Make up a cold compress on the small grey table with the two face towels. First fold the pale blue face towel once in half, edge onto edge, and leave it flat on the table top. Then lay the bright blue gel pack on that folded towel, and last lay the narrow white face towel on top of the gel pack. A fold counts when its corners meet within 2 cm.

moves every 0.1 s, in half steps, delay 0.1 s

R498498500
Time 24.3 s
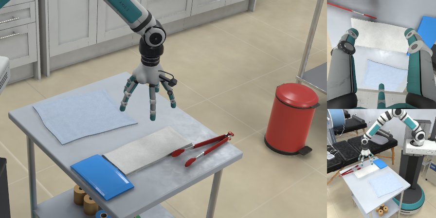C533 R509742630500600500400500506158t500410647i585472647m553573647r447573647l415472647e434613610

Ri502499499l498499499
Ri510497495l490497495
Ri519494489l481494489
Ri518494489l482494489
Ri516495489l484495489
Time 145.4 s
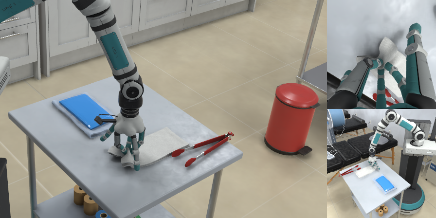C533 R497774610500600500576500565006t500493646i595469643m509509647r492509647l411471645e444624603

R522402522
R528400525500502502500
R530406527502506502500
R528418527502518500500
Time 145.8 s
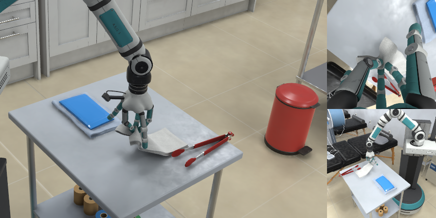C533 R503753615500600500577500564006t500493646i595469643m509509647r492509647l411471645e436614604

R526430525500530500500
R524438522500536500500
R522442520500538500500m483480482
R520446520500538500500
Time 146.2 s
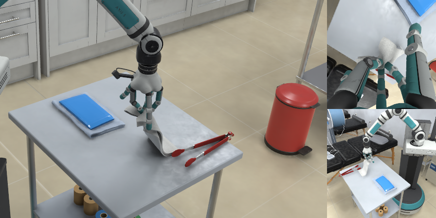C533 R508740620500600500591500543005t500493646i595469643m510509647r492509647l411471645e432611605

R518448518500538500500
R518450518500538500500
R516450518500536500500
R512452519500536500500
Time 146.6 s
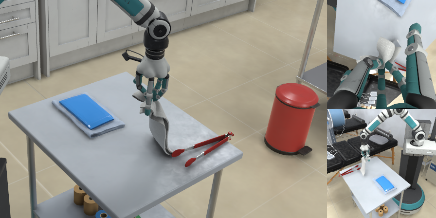C533 R513729624500600500599500516005t500493646i595469643m510508647r493510647l411471645e430609606

R508452523500538500500
R498454524500538500500
R488456525500536500500r515478482
R476462524500536500500
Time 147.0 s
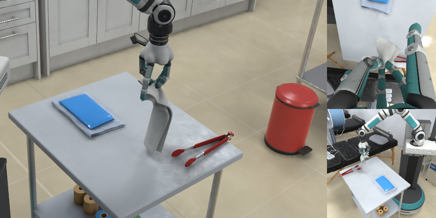C533 R513719629500600500599500488005t500493646i595469643m511508647r494510647l411471645e427607607

R465468525500538500500
R458476524500538500500
R454484522500536500500
R450492519500536500500
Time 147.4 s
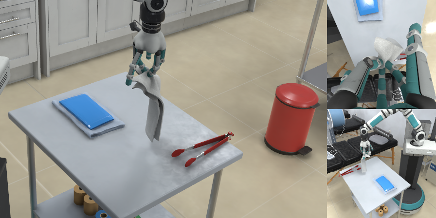C533 R505714634500600500592500461005t500493646i595469643m512507647r495510647l411471645e420602608

R446494519502538500500
R442496519502538502500
R438498518500536502500
R436498520500536500500
